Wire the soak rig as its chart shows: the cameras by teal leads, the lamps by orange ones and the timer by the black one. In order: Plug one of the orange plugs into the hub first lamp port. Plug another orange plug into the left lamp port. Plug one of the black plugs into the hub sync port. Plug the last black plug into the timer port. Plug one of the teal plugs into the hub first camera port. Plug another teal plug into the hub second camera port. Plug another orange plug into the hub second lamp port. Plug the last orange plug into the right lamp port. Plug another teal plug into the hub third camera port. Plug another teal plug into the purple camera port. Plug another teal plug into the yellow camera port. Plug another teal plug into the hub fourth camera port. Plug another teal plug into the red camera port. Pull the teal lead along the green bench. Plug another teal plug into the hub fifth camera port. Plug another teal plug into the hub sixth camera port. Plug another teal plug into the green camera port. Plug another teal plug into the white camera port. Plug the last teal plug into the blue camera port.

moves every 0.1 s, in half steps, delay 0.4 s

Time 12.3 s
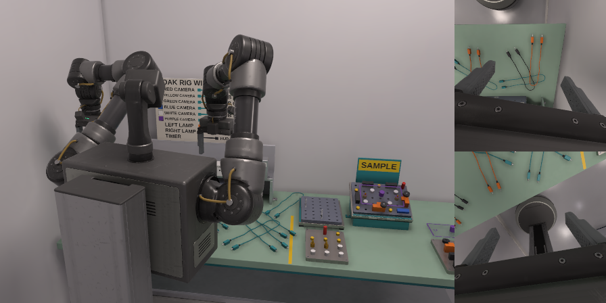C519 R490624593500600500592500461110e513533530 L377626617500600500408500539110e432551586

hold
L490510496e494496500
L473528487e481488501
L457550481e466484508
L446564475e460498528
L441572473e457516546
L439578473
L442578475
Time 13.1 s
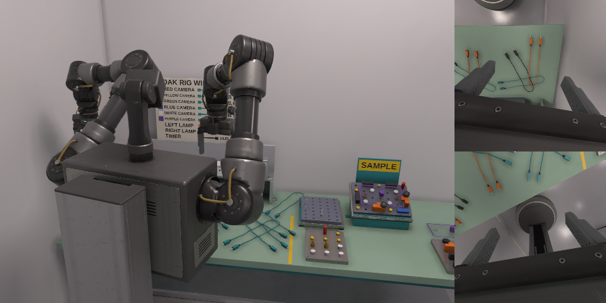C519 R490624593500600500592500461110e513533530 L373631615500600500408500539110e428550587

L444578474
L451570477
L459562480
L473542487
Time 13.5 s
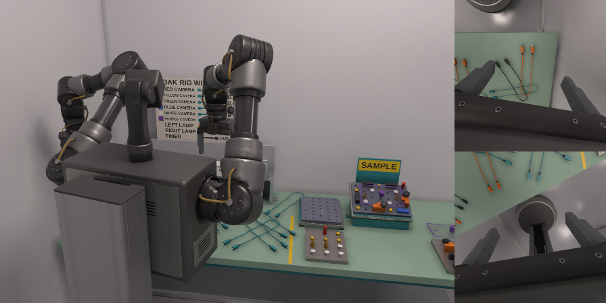C519 R490624593500600500592500461110e513533530 L361646610500600500408500539110e418554598

L487520495
hold
hold
hold
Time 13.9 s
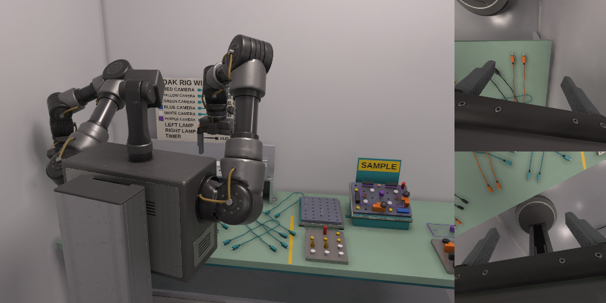C519 R490624593500600500592500461110e513533530 L352659606500600500408500539110e408561607

R499498498 L499498498
R500492500e500492500 L500492500e498488496
R500480500e500482500 L500480500e498476496
R500468500e500468500 L502466499e499464498
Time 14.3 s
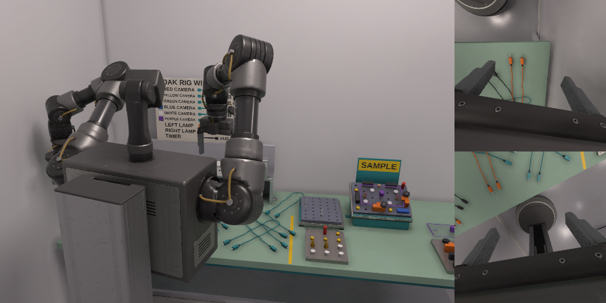C519 R490624593500600500592500461110e513533530 L352659606500600500408500539110e408562608

R499456498e500458500 L501456497e500458500
R501446497e498452496 L499446498e501450497
R500444500e498452494 L500444500e502448495
R500450500e499454498 L500450500e500452496
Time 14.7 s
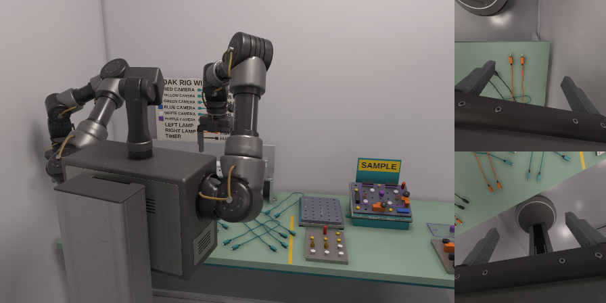C519 R490621593500600500592500461110e513530530 L352655606500600500408500539110e408558607

R500454500e500456500 L500454500e500454500
R500456500e500456500 L500456500e500456500
R500458500e500456500 L500458500e498458501
R500458500e500456500 L500456500e500456500
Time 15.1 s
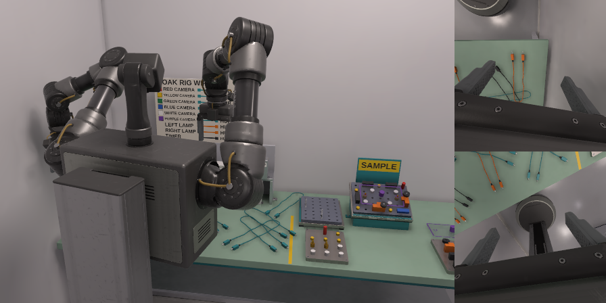C519 R490610593500600500592500461110e513520529 L352645606500600500408500539110e408548606

R500456500e500456500 L500456500e500456500
R500456500e500456500 L500456500e500456500
R500456500e501456502 L502458499e501458502
R502456499e501456502 L502456499e499456503
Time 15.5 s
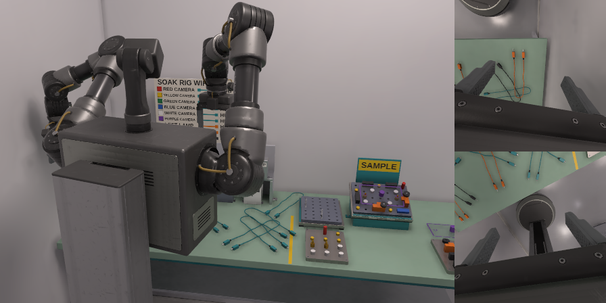C519 R490601593500600500592500461110e513512529 L352636606500600500408500539110e408539606

R502456499e500454500 L500456500e498456501
R500456500e500456500 L500454500e498456501
R500458500e501456502 L500456500e498456501
R499466498e502458506 L500466500e496462506
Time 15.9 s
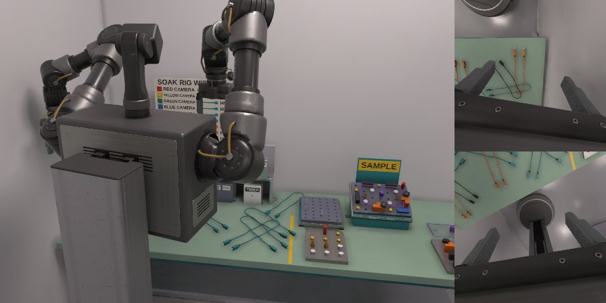C519 R490592593500600500592500461110e513503529 L352627606500600500408500539110e408530606

R499478498e502470506 L500480500e496474506
R500490500 L500492500e497490503
hold
hold
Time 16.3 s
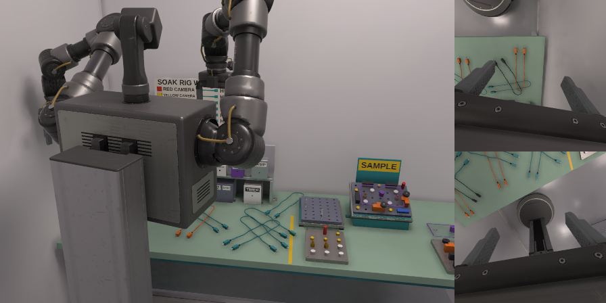C519 R490584593500600500592500461110e513494530 L352619606500600500408500539110e408521607

hold
hold
B500500499
B500500493
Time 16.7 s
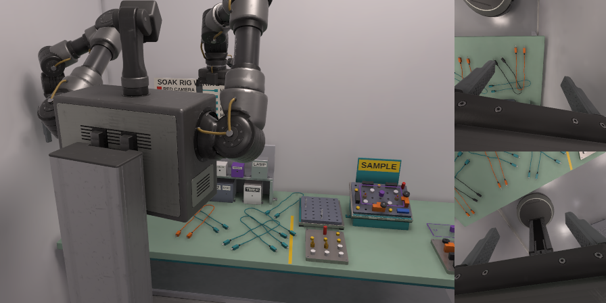C519 R490583593500600500592500461110e513492530 L352618606500600500408500539110e408520607

R500500500 L500498500 B500500482
L502498499 B500500470
R506500498 L506498500 B500500460
B500500451
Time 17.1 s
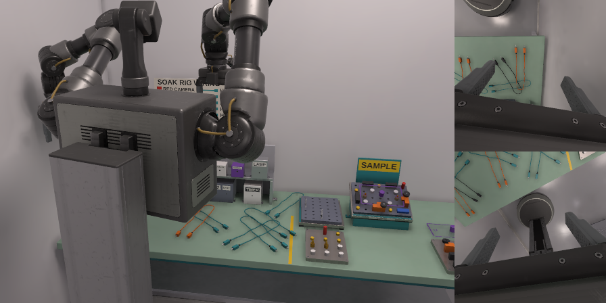C519 R490583592500600500592500461110e514492529 L353618607500600500408500539110e408520608

B500500442
L502498499 B500500435
R501500497 B500500430
B500500427
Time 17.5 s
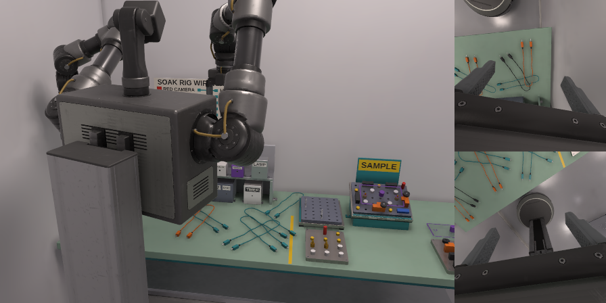C519 R502583586500600500587500450110e518492520 L367618616500600500413500550110e422520610

B500500423
L502498499 B500500423
B500500424
B500500425
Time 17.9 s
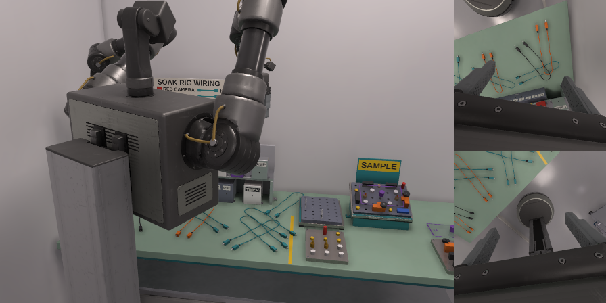C519 R521583570500600500574500433110e522492503 L395618628500600500426500567110e448520611

B500500431
L497500499 B500500437
B500500444
B500500452
